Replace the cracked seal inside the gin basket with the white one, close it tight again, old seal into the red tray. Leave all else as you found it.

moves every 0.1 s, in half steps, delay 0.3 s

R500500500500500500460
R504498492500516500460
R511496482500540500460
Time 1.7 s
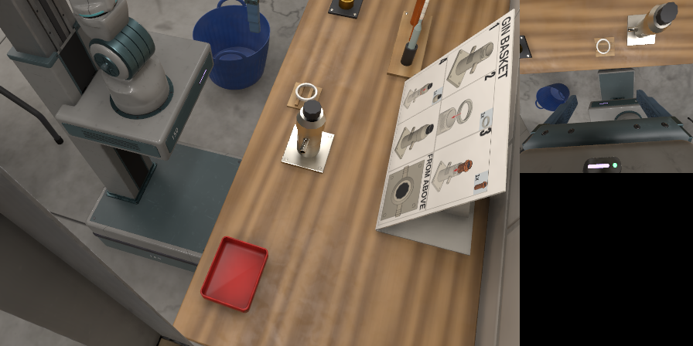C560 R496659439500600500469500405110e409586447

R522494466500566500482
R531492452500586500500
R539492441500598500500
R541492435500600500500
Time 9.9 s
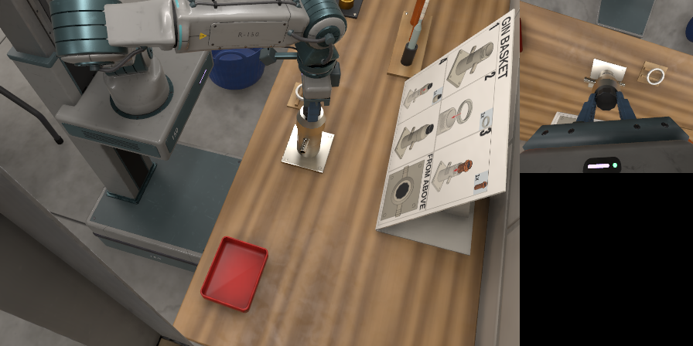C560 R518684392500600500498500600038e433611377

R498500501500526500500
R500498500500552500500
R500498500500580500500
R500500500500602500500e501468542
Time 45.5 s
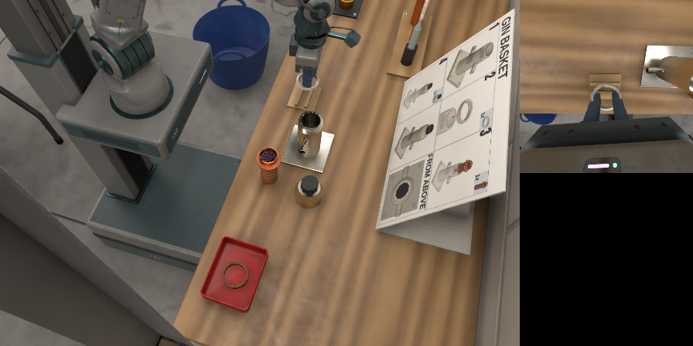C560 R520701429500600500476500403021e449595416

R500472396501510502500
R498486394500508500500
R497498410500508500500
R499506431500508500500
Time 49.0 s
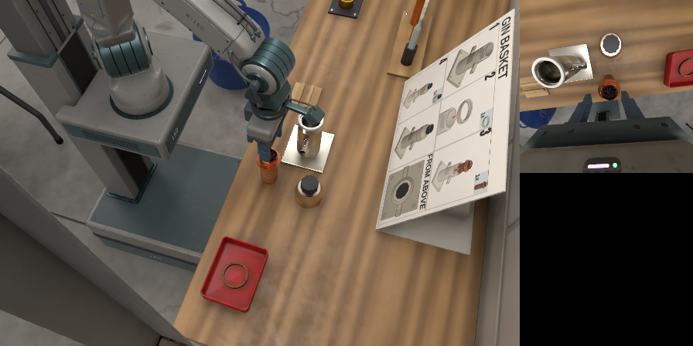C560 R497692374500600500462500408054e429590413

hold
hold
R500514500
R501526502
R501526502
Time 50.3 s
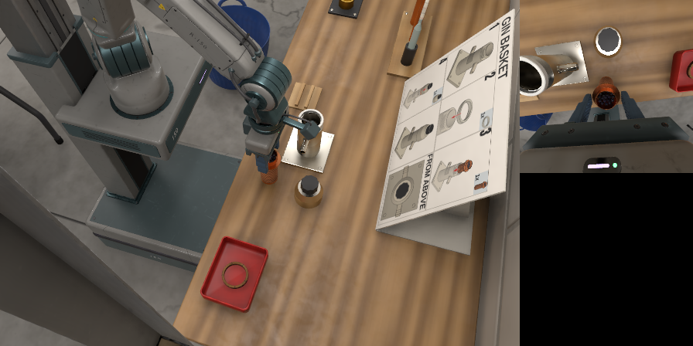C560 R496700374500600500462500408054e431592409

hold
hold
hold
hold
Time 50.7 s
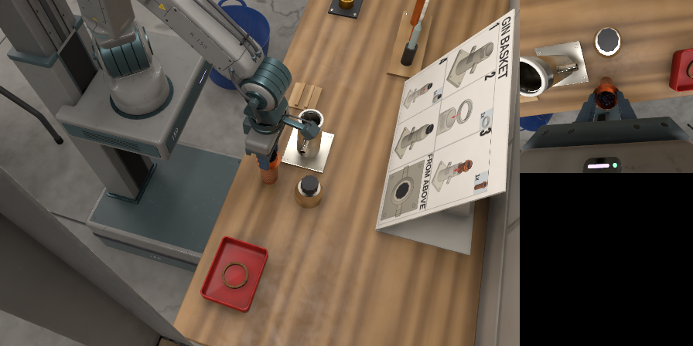C560 R496700374500600500461500408038e431592409

hold
R498484501
R498462501
R502432503
R508410504
R514398509
R520396517
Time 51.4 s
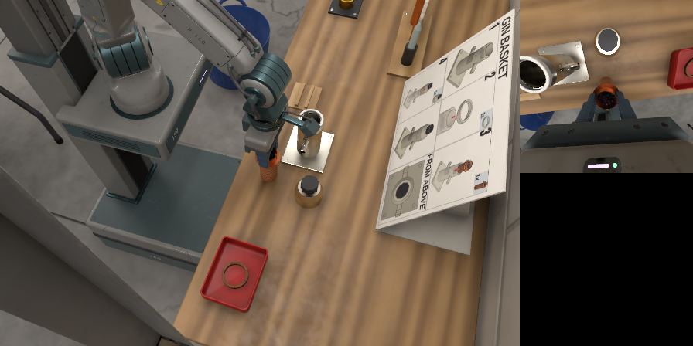C560 R496696374500600500461500408038e430591411

R533406528
R546422538e504500502
R564450552
R573478558
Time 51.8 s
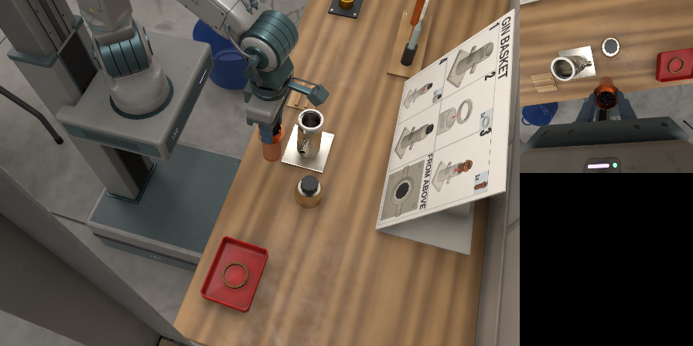C560 R499675376500600500461500408038e427589420

R567504557
R551518542
R528522524
R512520509
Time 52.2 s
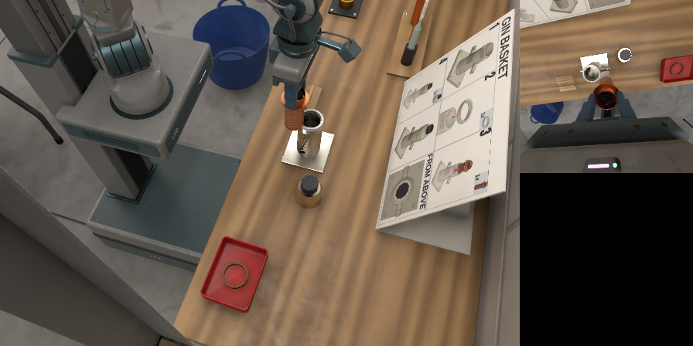C560 R512664386499600500461500408038e431590418

hold
R500502500
hold
hold
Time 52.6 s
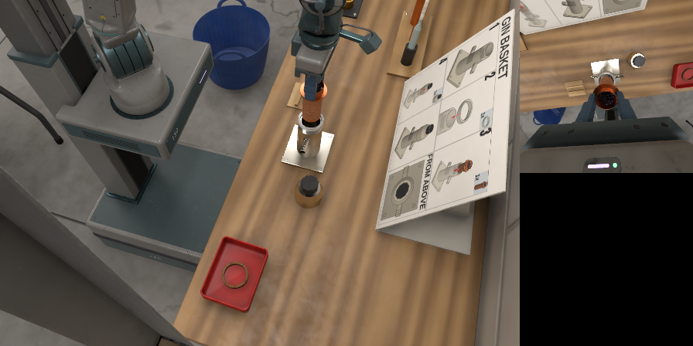C560 R519668392499600500461500408038e436591415

R500510500
R499520498
R499526498
R498532501
R500550503
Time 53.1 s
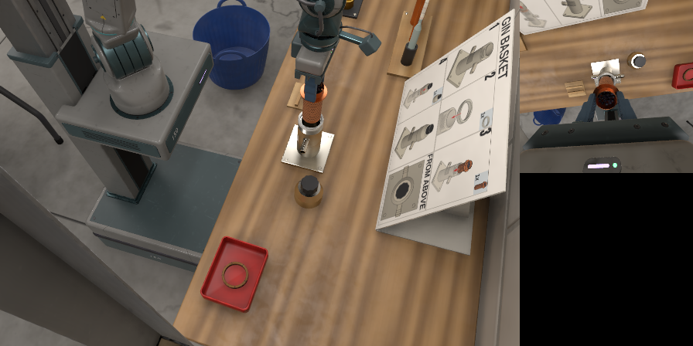C560 R519669392500600500461500408038e436591415

R500566500
R500562500
R499548498
R499532498
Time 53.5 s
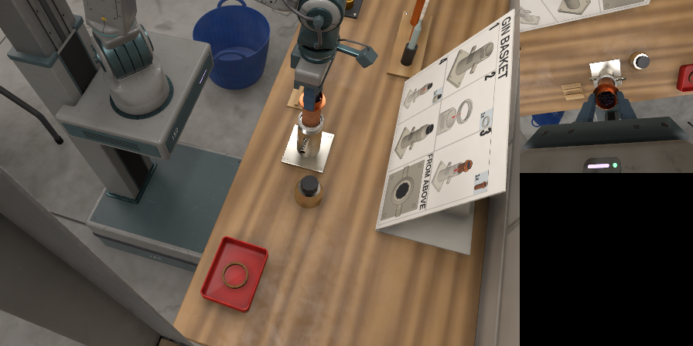C560 R519677392500600500461500408038e437592413

R500520500
R500512500
R500506500
R500502500
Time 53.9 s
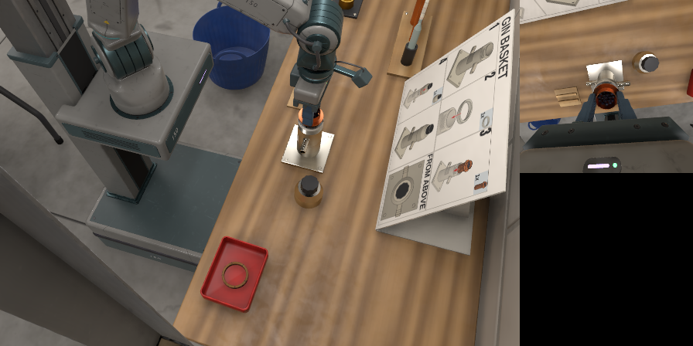C560 R519688392500600500461500408038e440594410

hold
hold
R500502500500500500516
hold
hold
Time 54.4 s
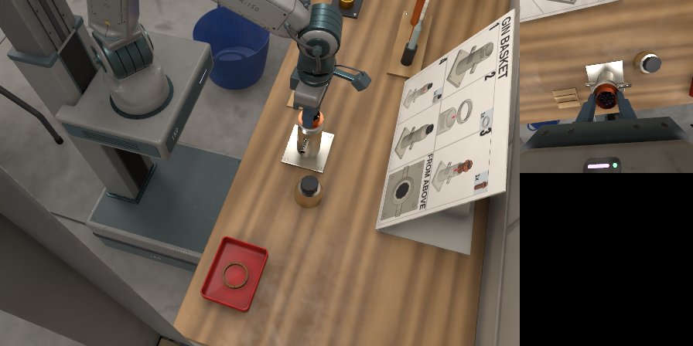C560 R519690392499600500461500408038e441594409

hold
R500488500500492500500
R500468500500476500500
R499458486500458500500e484498492
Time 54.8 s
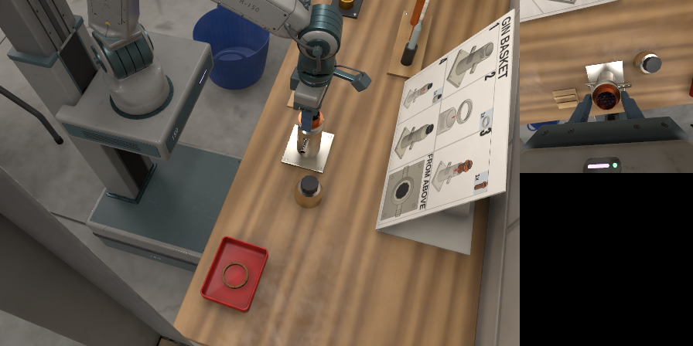C560 R519690392499600500461500408054e441594409

R500462463500444500500
R498478434500438500500
R496494411500436500500
R496514401500436500500
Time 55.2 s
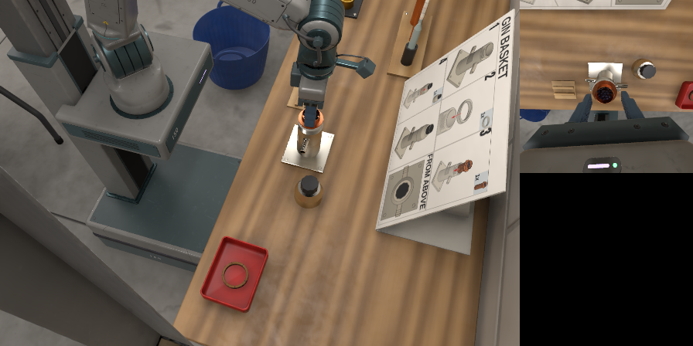C560 R519684390499600500483500401054e439594409

R498538407500436500500
R498560427500434500500
R497578450500434500500e506542431
R498578471500444500500e505538444
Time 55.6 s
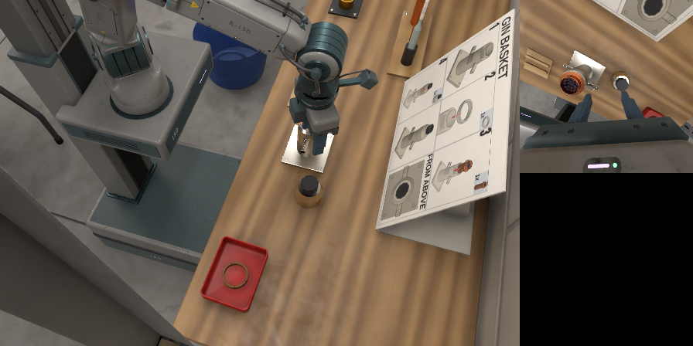C560 R518684371500600500531500405054e438598399

R499560488500458500500e505528464
R500534497499474498500e504516482
R500514500e501506494
hold
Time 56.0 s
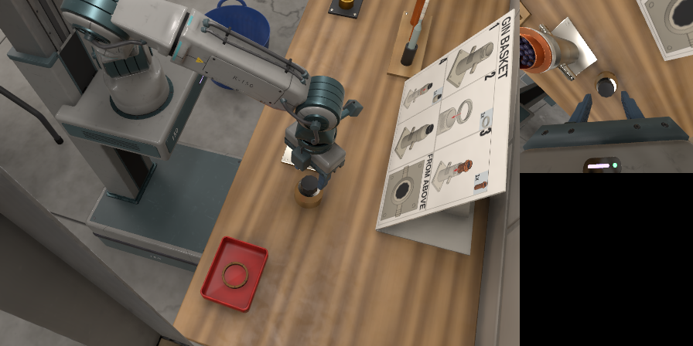C560 R517700362500600501569501427054e439606385

hold
R500516503
R499534506
R501534504
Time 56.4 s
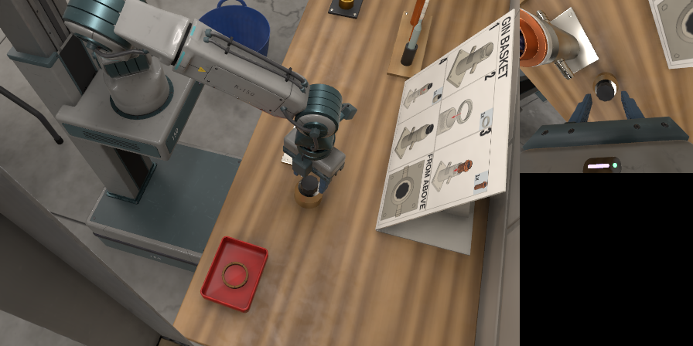C560 R517703362500600500574500433054e439608382

R500522503
R500512500
R500508500
hold
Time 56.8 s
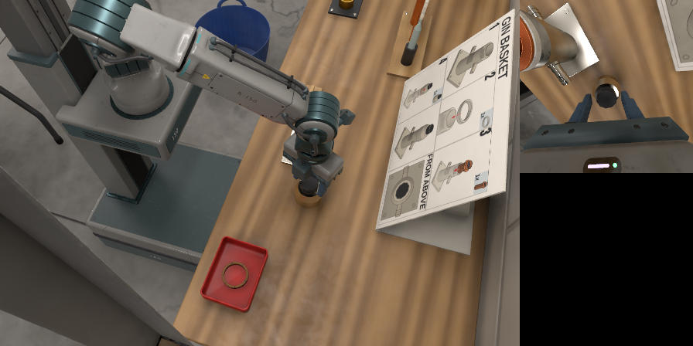C560 R517709362500600500574500433054e440610381

R500502500
R500500500500500500460
R500500500500500500460
R500500500500500500460
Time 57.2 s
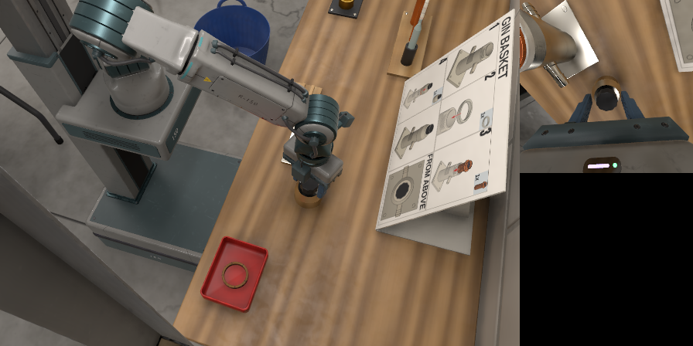C560 R517710363500600500574500433054e441610381

R500500500500500500490
R500500500500500500490
R500500500500500500490
hold
hold
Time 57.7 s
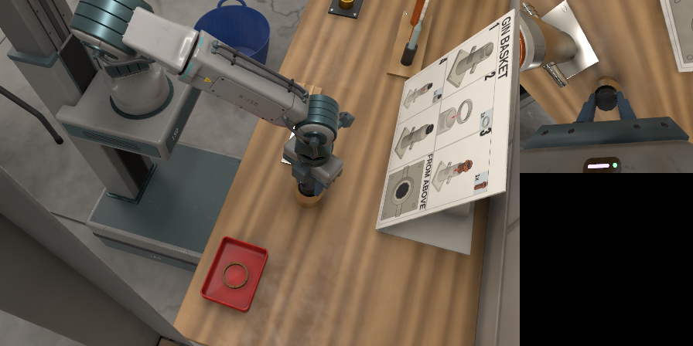C560 R517710362500600500574500433037e441611381

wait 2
R500484500
R500466500500496500500
R500438503500474500500
R499418506500448500500
R500406510500424500500e468484504
R500402517500408500500e470488500
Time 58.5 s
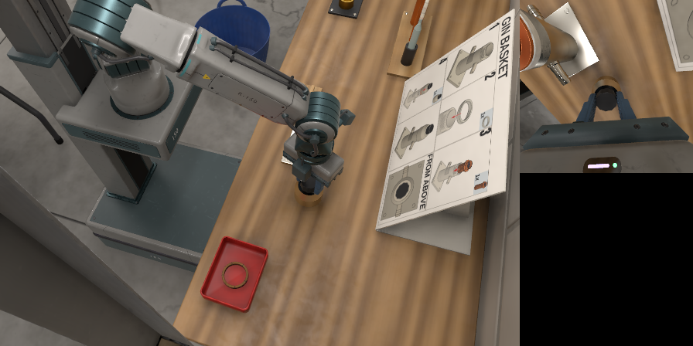C560 R517707362500600500575500434037e440609382

R502402529500400500500e474490502
R502406543500398500500e479492506
R501418559500398500500e485492506
R501434572500398500500e489494506
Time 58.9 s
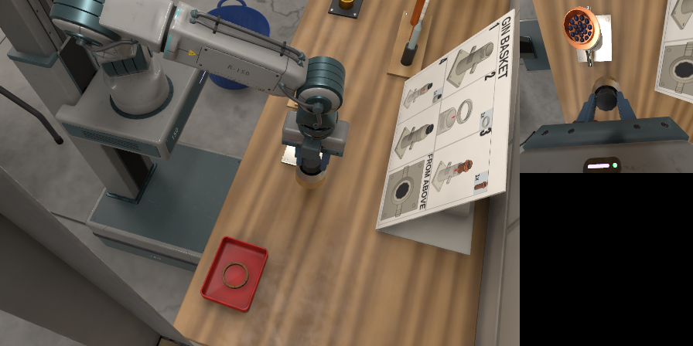C560 R517688365500600500598500481037e434606383

R503456580500398500500e496500498
R504476582500400500500
R505506566501400502500
R500532547501402502500
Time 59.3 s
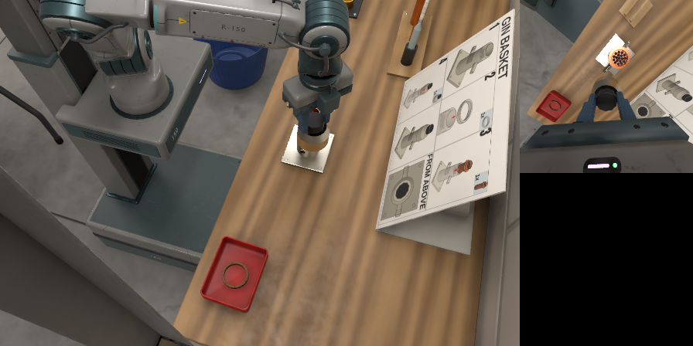C560 R517670376500600500584500555037e430604385

R502544526502422499500
R501540512502446499500
R499530506500472500500
R498520501
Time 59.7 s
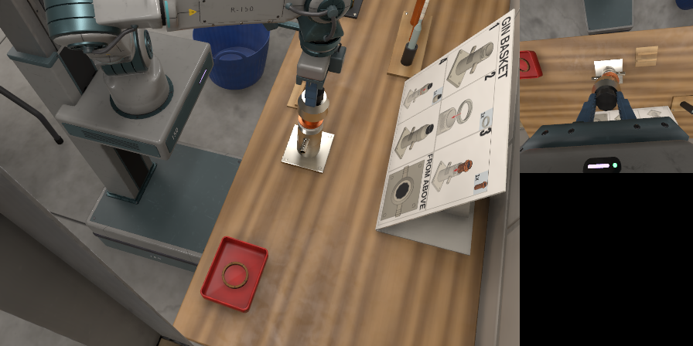C560 R518670390500600499523501597037e431608380

R497508500500500500500
R499502498
hold
hold
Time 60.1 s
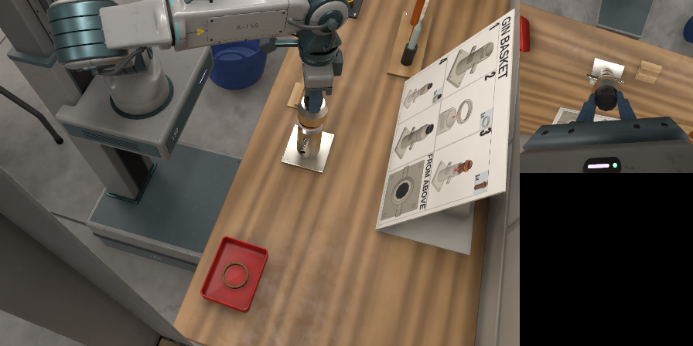C560 R518677392500600500498500600037e432612375

hold
R500502500
R500508500
R500510500
R500510500
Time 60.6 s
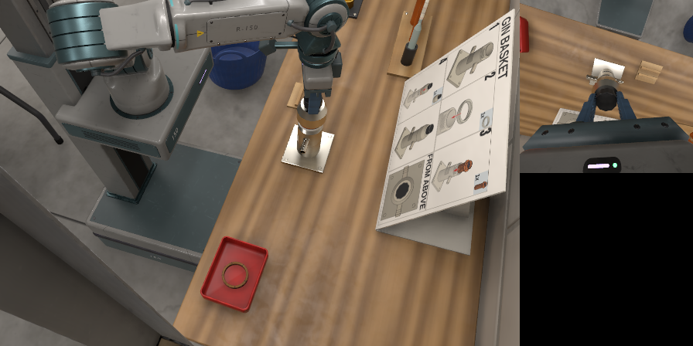C560 R518678392500600500498500600037e432612375

R500510500
R500510500
R500510500
R500510500
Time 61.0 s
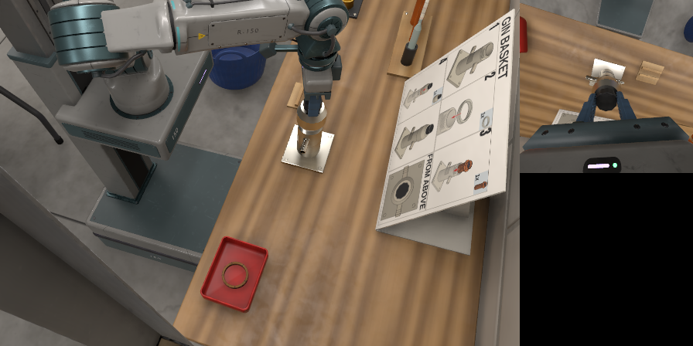C560 R518680392500600500499500600037e433613375

R500510500
R500508500
R500504500
hold
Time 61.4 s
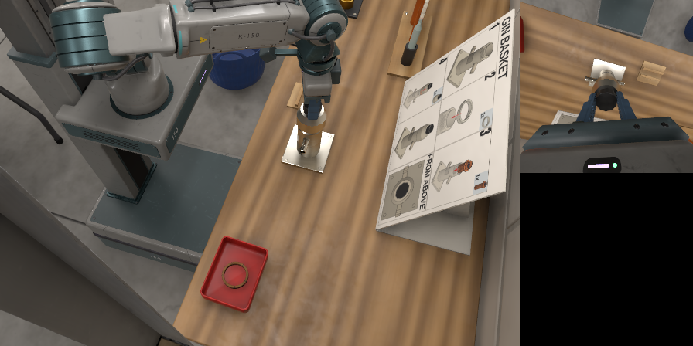C560 R518683392500600500498500600037e433613374

hold
R500502500500526500500
R500502500500554500500
R500502500500582500500e498472531
R500502500500602500500
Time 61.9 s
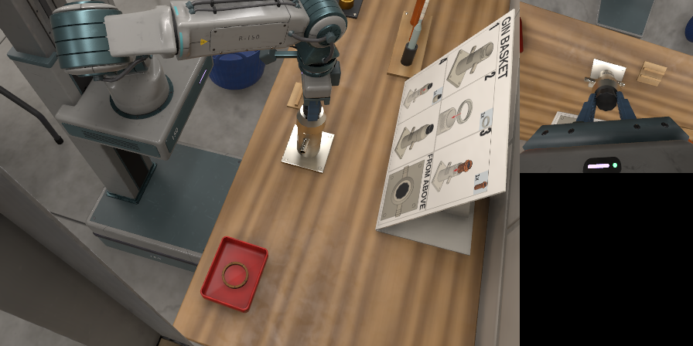C560 R518684392500600500498500600037e433614374

R502502499500612500500
R502500499500612500500
R502500499500612500500
R502500499500612500500
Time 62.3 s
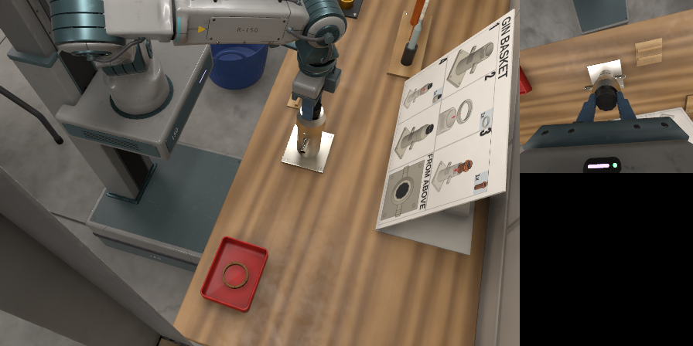C560 R518684392500600500553500585037e433608381

R500500497498612501500e507476547
R499500498498614501500
R499500498498614501500
R499500498498612501500
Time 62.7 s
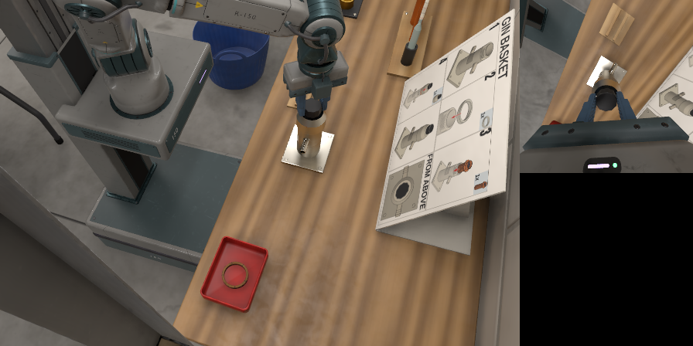C560 R518684393500600501599500517037e434600392

R499500498498612501500
R499500498498612501500e509492528
R497500500498612501500
R497500500501612502500
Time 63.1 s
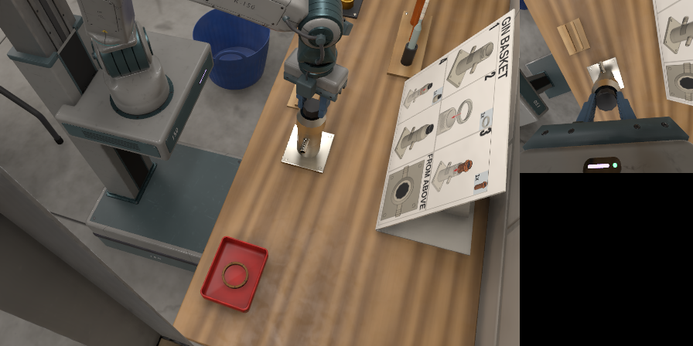C560 R519684393501600500577500437037e436596402

R497500500501612502500
R497498500501612502500
R497498500501612502500
R498498501501612502500
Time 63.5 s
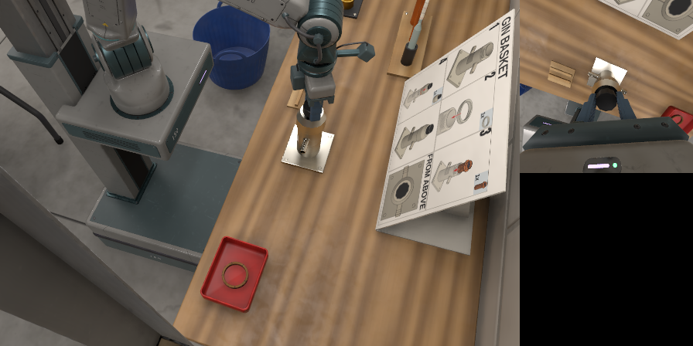C560 R519684392500600500504500400037e438594408

R498498501501614502500e506498511
R498498501500614500500
R498498501500612500500
R498498501500612500500
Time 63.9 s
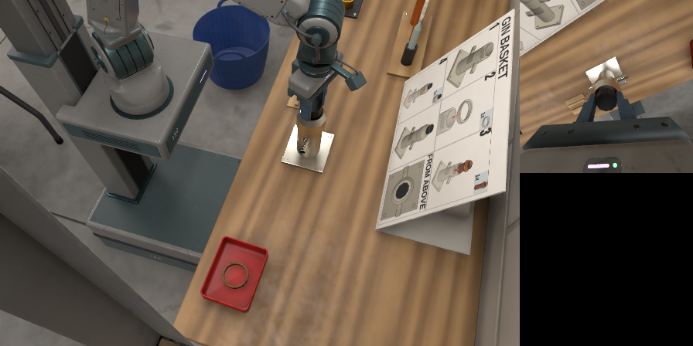C560 R519684392500600500428500431037e439593413

R498498501500612500500
R498498501500612500500
R498498501500612500500
R501498502500612500500
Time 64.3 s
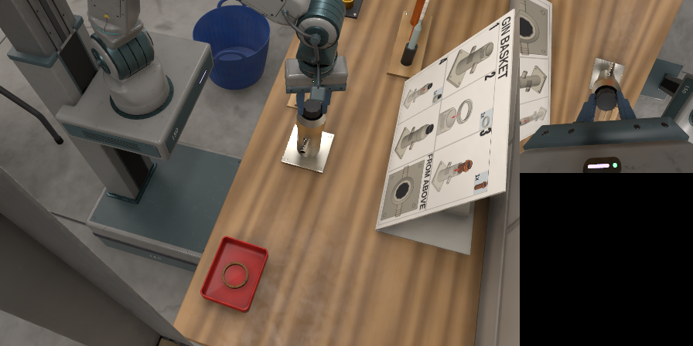C560 R519684391500600500400500509037e441592416

R501498502500612500500e501498504
R501498502500610500500
R500498500500594500500
R500498500500570500500
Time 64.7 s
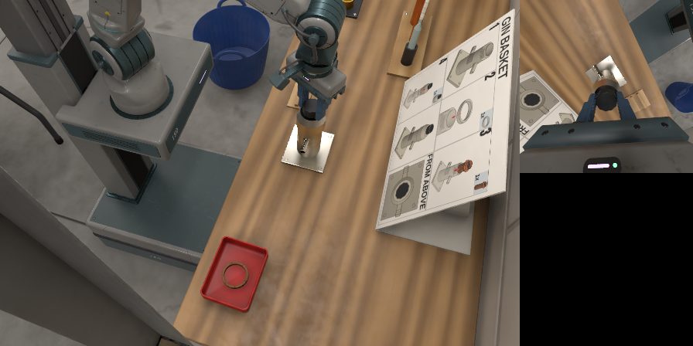C560 R518684391500600500440500580037e442592420

R500498500500538500500
R500498500500514500500
hold
hold
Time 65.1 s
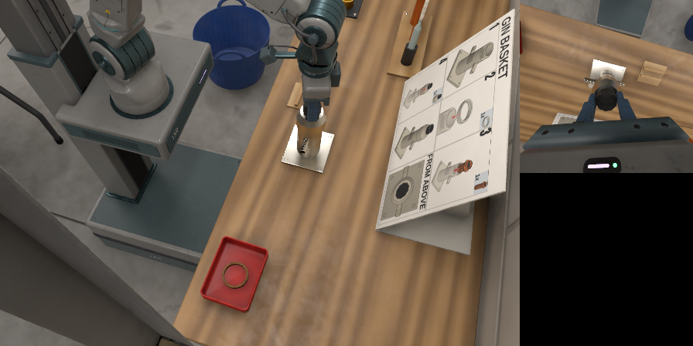C560 R518684392500600500505500600037e442592421

R500498500500500500514
R500498500500500500512
hold
hold
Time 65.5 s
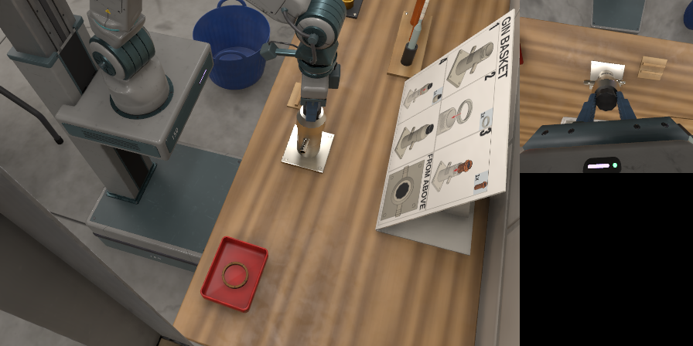C560 R518684392500600500511500599037e442592421

R500500500500494500500
R500500500500472500500
R500502500500446500500
R500502500500418500500
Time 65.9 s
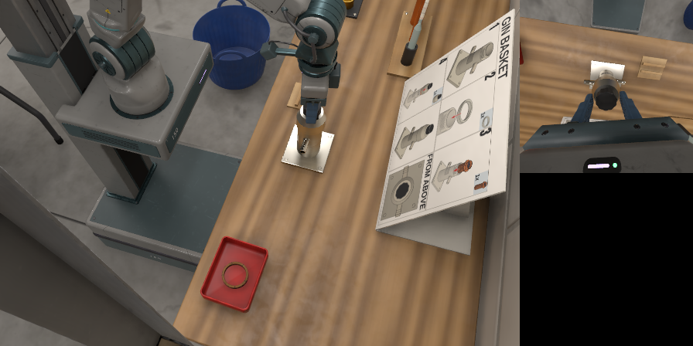C560 R518684392500600500511500599049e442592421

R500500500500396500500
R500498500500386500500
R500500500500384500500e494502482
R500500500500384500500
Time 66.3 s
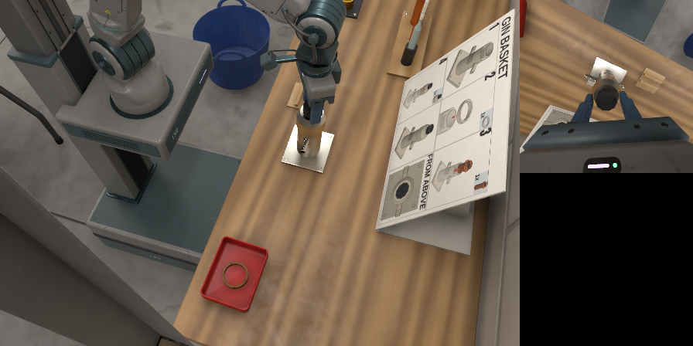C560 R518684392500600500473500596049e442592420

R499500498500384500500
R500500500500384500500
R500500500501384502500
R500500500501384502500
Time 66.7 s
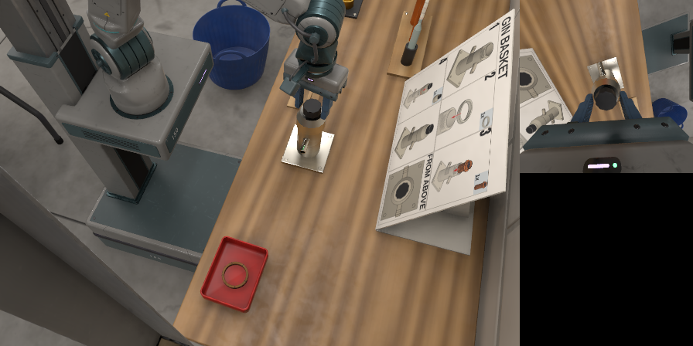C560 R519684392500600500409500542049e441592417

R500500500500384500500e493504480
R500500500500384500500
R499500498500386500500
R501500502500386500500
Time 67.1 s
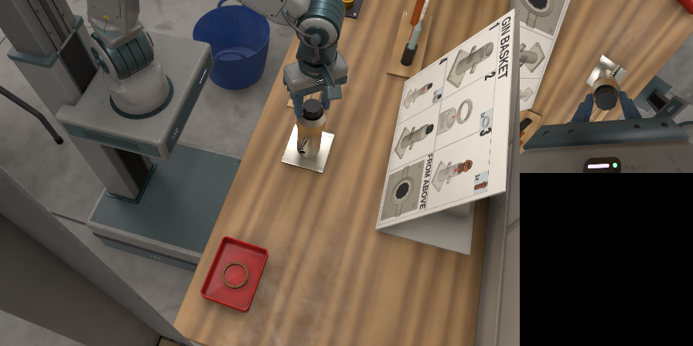C560 R519684392500600500409500458049e440592415

R500500500500384500500
R500500500500384500500e493508470
R500500500500384500500
R500500500500384500500
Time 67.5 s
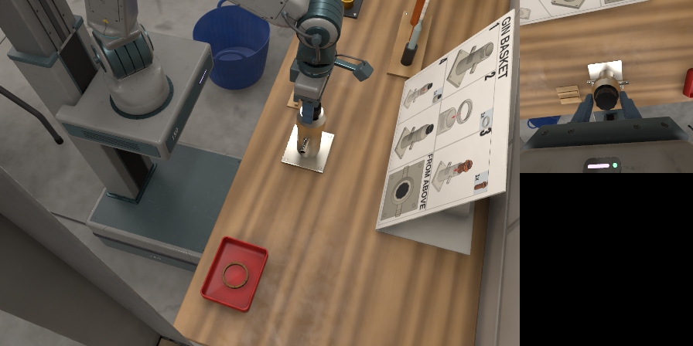C560 R519684392500600500473500404049e438593411

R500500500500384500500
R500500500500386500500e493514460
R500500500500386500500
R499500498500384500500
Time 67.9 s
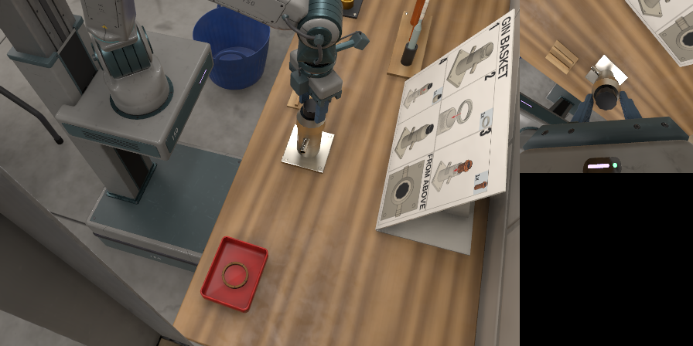C560 R519684393500600500557500418049e437595405

R500500500500384500500
R500500500500384500500e493528448
R500500500500384500500
R500500500500386500500
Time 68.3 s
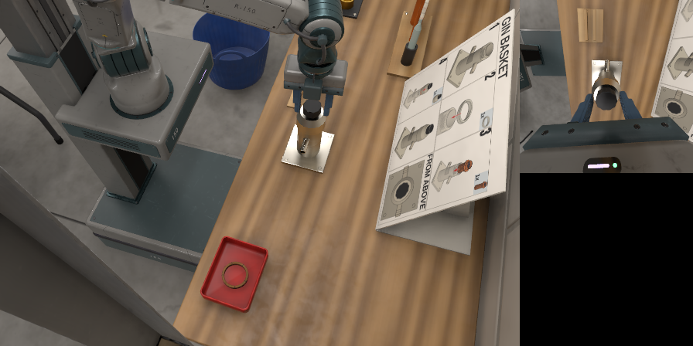C560 R518684393500600500600500490049e435598396

R500500500500388500500
R500500500500402500500
R500500500500420500500e500534460
R501502502500444500500
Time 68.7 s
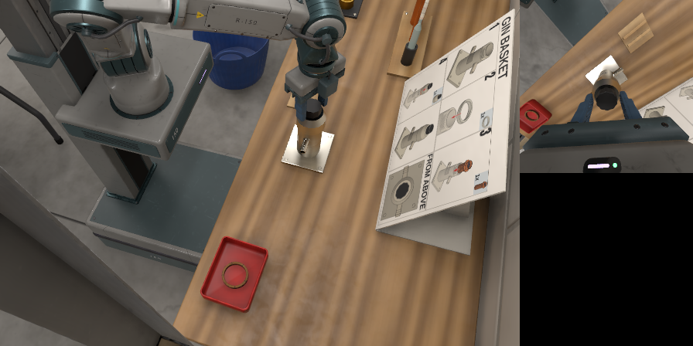C560 R518684392500600500571500570049e433605385

R500502500500466500460
R500500500500484500460
R500500500500496500464
R500500500500500500500
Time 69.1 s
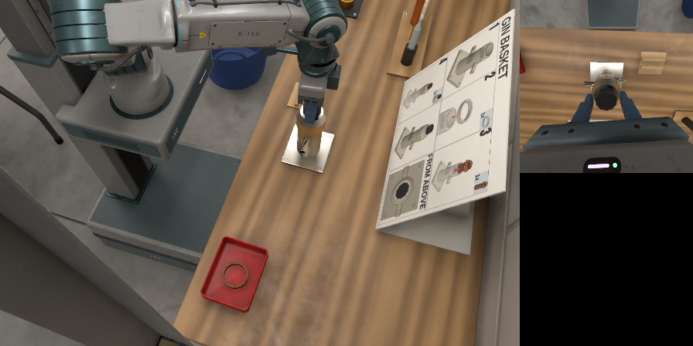C560 R518684392500600500518500598049e433611376

R500500500500504500500
R500500500500526500500
R500500500500552500500
R500500500500582500500
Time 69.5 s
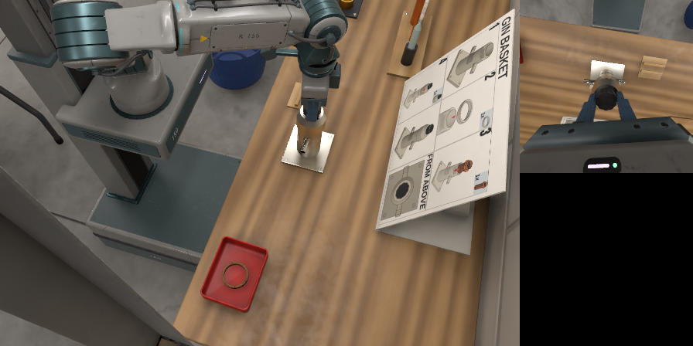C560 R518684392500600500511500599037e433612376

R500500500500602500500
R500500500500610500500
R500500500500612500500
R500500500500612500500e504470549
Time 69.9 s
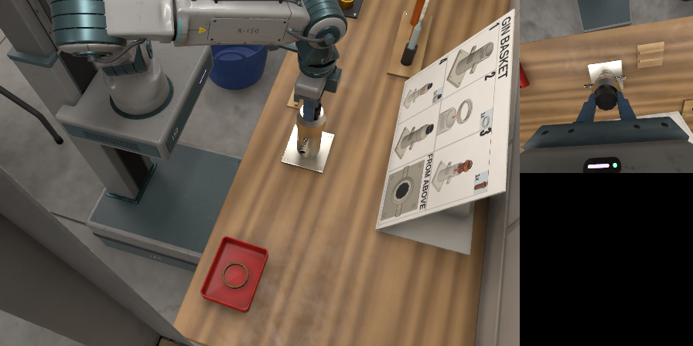C560 R518684392500600500547500589037e433608381

R500500500500612500500
R500500500498612501500
R500500500498612501500
R500500500498612501500e507486537
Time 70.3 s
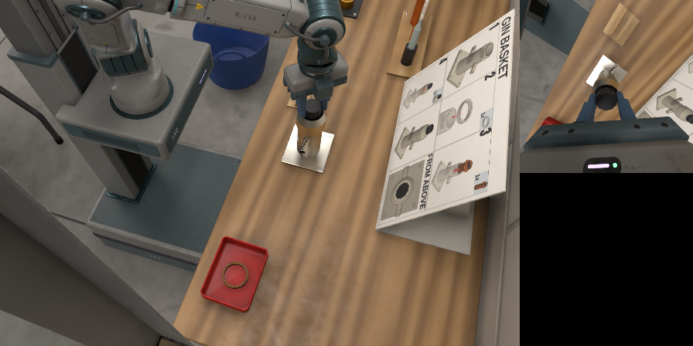C560 R518684392500600500597500525037e434600392

R500500500500612500500
R500500500500612500500
R500500500500614500500
R500498500500614500500
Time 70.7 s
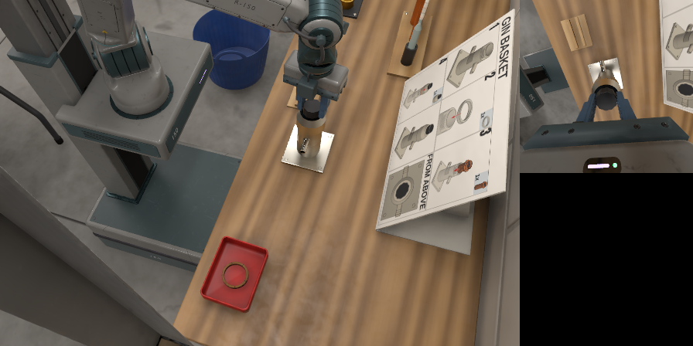C560 R519684393500600500583500444037e436596401

R500498500500612500500
R500498500500612500500e506496515
R500498500500612500500
R500498500500612500500
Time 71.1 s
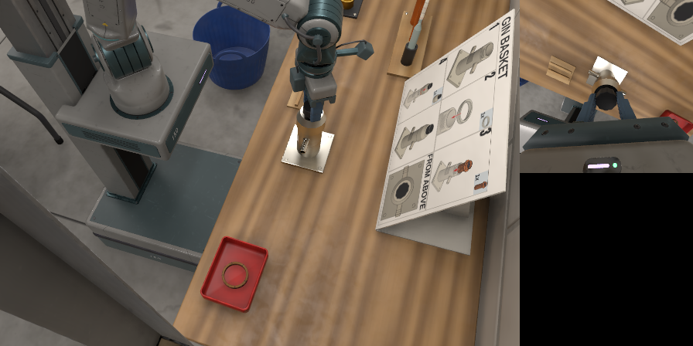C560 R519684392500600500512500401037e438594409

R500498500500612500500
R500498500500612500500
R500498500500612500500
R500498500500614500500
